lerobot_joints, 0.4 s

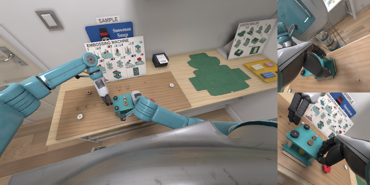R joints 16 15 -56 131 -17 -104 53, 342 -60 133, 5 -1 -100, 100 -3 5, 22, tips 15 29 124, 26 66 126, 7 66 126. L joints 73 20 -83 69 108 -97 -111, 410 102 139, -4 -1 -100, 94 34 -4, 54, tips 15 -12 124, 23 -81 126, 6 -81 126. Torso joints 380. Base. Camera 113 -18 622, 52 -13 -85, -24 -97 0
{"right_j1.pos": 15.8, "right_j2.pos": 14.6, "right_j3.pos": -55.8, "right_j4.pos": 131.1, "right_j5.pos": -17.1, "right_j6.pos": -103.7, "right_j7.pos": 53.1, "right_grip.pos": 22, "right_thumb_x.pos": 14.6, "right_thumb_y.pos": 29.3, "right_thumb_z.pos": 124.1, "right_index_x.pos": 26.2, "right_index_y.pos": 66.3, "right_index_z.pos": 125.8, "right_middle_x.pos": 6.6, "right_middle_y.pos": 65.6, "right_middle_z.pos": 125.5, "left_j1.pos": 72.8, "left_j2.pos": 20.0, "left_j3.pos": -82.9, "left_j4.pos": 69.3, "left_j5.pos": 108.1, "left_j6.pos": -96.9, "left_j7.pos": -110.9, "left_grip.pos": 56, "left_thumb_x.pos": 15.1, "left_thumb_y.pos": -12.2, "left_thumb_z.pos": 124.3, "left_index_x.pos": 23.4, "left_index_y.pos": -80.7, "left_index_z.pos": 125.7, "left_middle_x.pos": 6.0, "left_middle_y.pos": -80.9, "left_middle_z.pos": 125.7, "t1.pos": 379.5, "forward.pos": 0.0, "left.pos": 0.0, "turn_left.pos": 0.0}

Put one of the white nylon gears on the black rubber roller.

{"right_j1.pos": 15.6, "right_j2.pos": 23.0, "right_j3.pos": -46.1, "right_j4.pos": 134.7, "right_j5.pos": -6.6, "right_j6.pos": -99.8, "right_j7.pos": 50.3, "right_grip.pos": 57, "right_thumb_x.pos": 15.5, "right_thumb_y.pos": 11.8, "right_thumb_z.pos": 124.1, "right_index_x.pos": 24.2, "right_index_y.pos": 81.3, "right_index_z.pos": 125.2, "right_middle_x.pos": 6.6, "right_middle_y.pos": 81.4, "right_middle_z.pos": 125.6, "left_j1.pos": 64.0, "left_j2.pos": 49.3, "left_j3.pos": -79.2, "left_j4.pos": 89.6, "left_j5.pos": 109.8, "left_j6.pos": -70.1, "left_j7.pos": -84.9, "left_grip.pos": 56, "left_thumb_x.pos": 15.3, "left_thumb_y.pos": -11.9, "left_thumb_z.pos": 124.3, "left_index_x.pos": 23.4, "left_index_y.pos": -81.0, "left_index_z.pos": 125.7, "left_middle_x.pos": 5.9, "left_middle_y.pos": -81.0, "left_middle_z.pos": 125.7, "t1.pos": 379.4, "forward.pos": 0.0, "left.pos": 0.0, "turn_left.pos": 0.0}
